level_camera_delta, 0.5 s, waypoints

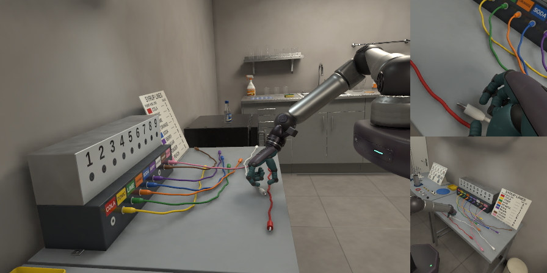R 170 394 956, 6 96 -28, -98 0 -20, 14, tips 17 26 106, 17 68 108, 6 44 74, -10 40 66, -21 39 60. Base. Camera 416, -1 21 98, 100 7 0

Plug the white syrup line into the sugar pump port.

R499502499500500500500t500500500i500500500m500500500r500500500l500500500 B500500500
